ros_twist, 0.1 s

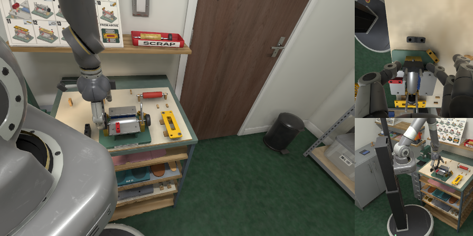R 399 233 910, 0 0 -100, 73 69 0, 63, tips 0 -44 176, 30 103 172, 0 42 178, -30 107 171. Base. Camera 65 -191 1374, 70 26 -66, 45 -88 13

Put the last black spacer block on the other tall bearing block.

twist: {linear: {x: -0.123, y: 0.150, z: -0.011}, angular: {x: 0.01, y: 0.00, z: 0.04}}
gripper: {position: 0.069}
thumb: {thumb_x: 0.000, thumb_y: 0.000, thumb_z: 0.000}
index: {index_x: 0.000, index_y: 0.037, index_z: -0.031}
middle: {middle_x: 0.000, middle_y: 0.000, middle_z: 0.000}
ring: {ring_x: 0.000, ring_y: 0.021, ring_z: -0.017}
cmd_vel: {linear: {x: 0.000, y: 0.000}, angular: {z: 0.00}}
